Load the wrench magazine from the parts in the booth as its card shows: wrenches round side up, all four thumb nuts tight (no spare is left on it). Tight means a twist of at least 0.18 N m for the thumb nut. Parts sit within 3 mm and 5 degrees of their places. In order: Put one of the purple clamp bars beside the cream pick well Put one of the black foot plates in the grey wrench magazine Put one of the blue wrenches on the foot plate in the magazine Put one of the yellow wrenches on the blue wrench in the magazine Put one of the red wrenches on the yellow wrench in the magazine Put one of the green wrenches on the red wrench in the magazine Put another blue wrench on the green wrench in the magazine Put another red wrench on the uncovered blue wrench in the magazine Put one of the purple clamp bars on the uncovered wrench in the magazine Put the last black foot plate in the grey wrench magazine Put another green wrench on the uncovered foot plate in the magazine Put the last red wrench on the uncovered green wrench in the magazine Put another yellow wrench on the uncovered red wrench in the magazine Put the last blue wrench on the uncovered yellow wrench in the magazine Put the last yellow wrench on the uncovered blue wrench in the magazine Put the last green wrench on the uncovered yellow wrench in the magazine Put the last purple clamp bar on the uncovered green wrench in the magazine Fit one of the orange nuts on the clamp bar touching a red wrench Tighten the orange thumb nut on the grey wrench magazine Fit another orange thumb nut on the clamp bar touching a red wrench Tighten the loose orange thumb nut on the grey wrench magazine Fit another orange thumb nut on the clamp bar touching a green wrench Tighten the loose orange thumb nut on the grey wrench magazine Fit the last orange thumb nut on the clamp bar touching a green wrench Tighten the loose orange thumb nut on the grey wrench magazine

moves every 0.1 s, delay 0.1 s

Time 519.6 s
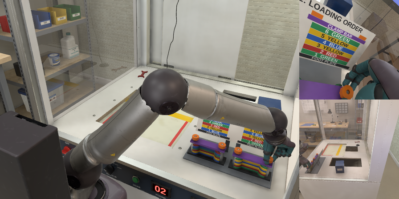C529 R604654417498600499587502550017t513531623i524563624m506562623r491540563l479540557e506564378

R500498500500550498500t507537483m499484493l500500498
R500498500500550499500t507534485i497484495m499486494r500500497l500500498
R501498500500550499500t506531487i498486496m500487495l500500498
R501499500499553499500t506526490i498488496m500490496r500501497l500501498
R501498500498560499500t505523492i498490497m501492497l500501498
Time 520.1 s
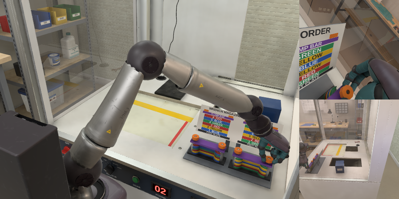C529 R604654417499600501599502485017t514531624i524563625m506562624r490540560l479540554e499561403

R501498500498566499500t504519494i498492498m500494498r500501498l500501498
R501498500498569499500t503517495i498494498m500495498r500501498l500501498
R501499500498569499500t503516495i499494498m500496498e531554539
R501499500499570500500t504515496m500496499r499501499l500501499
R500499500499557500500t505517495m500495498r499501499
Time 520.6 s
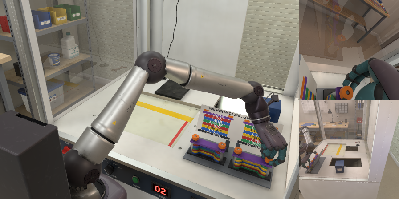C529 R604654417500600501543501410019t513530624i523564625m506563624r490542557l478542551e502577430

R499499500499535501500t506523492i499491497m500492496
Rm500491496
Rt506524492i498488497m500489496r500501500
R500499499500501500500t505525491i497487496m500488496
hold
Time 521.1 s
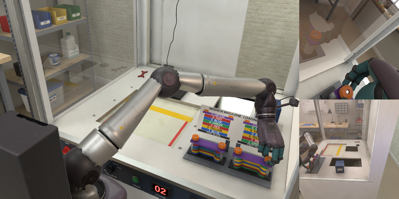C529 R604654417500600500504500400018t514531624i524564625m506563624r490543556l478542551e513590432

Rt505523492i498488496m500489496
Rt504516495i499491497m500493497
R500499499500499500500t501506499i500497499m500498499
R500499499500495500500t500499500i500501500m500501500
R500499499500475500500t500497500i500503500m500503500
R501499498500454500500t500496499i500505500m500505500
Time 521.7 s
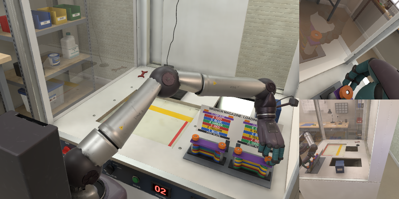C529 R604654417500600500512500401022t514528624i524565625m506565625r490543556l478542551e511588432

R499498498500438500500i500503500
R498499499500432500500t500498500
R497499500500430500500
R498500500500431499500
R498499500500437499500i500501500r500498503l501498503
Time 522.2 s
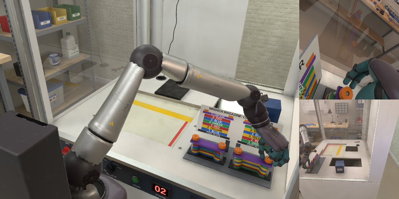C529 R604654417498600500589502454029t514525624i524569625m506569625r490543556l478542551e498567419

R499498500500444498500t501499500m500501500r500499503l500499503
R500498500501449499500r500498506l500499504
R500498500501451499500r500500504
R500497499501451499500r500500502
R500497500501449499500r500500502l501498503
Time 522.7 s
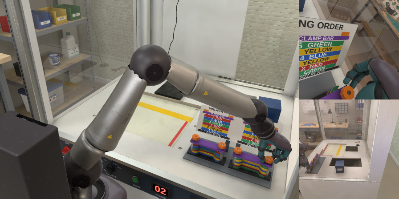C529 R604655417499600499597502524031t515524624i524569625m506570625r490541562l478541556e501561395

R500497499502443500500r500499504l501499503e531530421
R500496499502443500500r500500502
R500495497503460499500r500500502l501500502
hold
R498498499502493500500
